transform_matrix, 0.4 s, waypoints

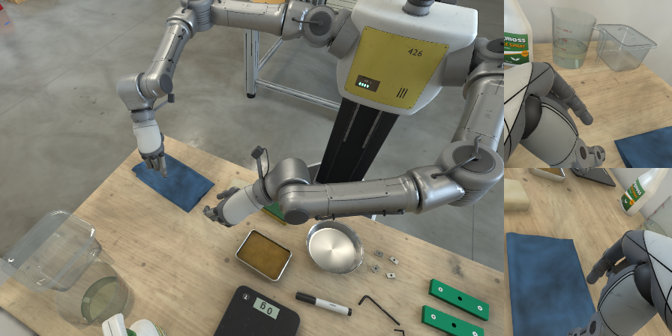R 596 -521 71, -1 0 -100, 76 65 0, 39, tips 12 13 134, 16 89 135, 7 47 80, -11 44 71. L 662 -295 115, -19 -68 -71, -98 21 5, 17, tips 15 -28 134, 17 -74 135, 7 -47 80, -11 -44 72. Camera 948 -49 759, -54 -26 -80, -44 90 1
right matrix: -0.654 0.756 -0.005 0.596 0.756 0.654 0.002 -0.521 0.005 -0.003 -1.000 0.071; gripper: 0.039; thumb: 0.012 0.013 0.134; index: 0.016 0.089 0.135; middle: 0.007 0.047 0.080; ring: -0.011 0.044 0.071
left matrix: -0.113 -0.976 -0.188 0.662 -0.699 0.212 -0.683 -0.295 0.706 0.054 -0.706 0.115; gripper: 0.017; thumb: 0.015 -0.028 0.134; index: 0.017 -0.074 0.135; middle: 0.007 -0.047 0.080; ring: -0.011 -0.044 0.072

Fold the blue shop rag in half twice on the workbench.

right matrix: -0.404 0.915 -0.004 0.596 0.915 0.404 -0.003 -0.522 -0.001 -0.005 -1.000 0.059; index: 0.017 0.089 0.135; ring: -0.011 0.044 0.072
left matrix: -0.113 -0.976 -0.187 0.662 -0.699 0.212 -0.683 -0.295 0.706 0.054 -0.706 0.115; thumb: 0.015 -0.027 0.134; index: 0.016 -0.074 0.135; ring: -0.011 -0.043 0.072
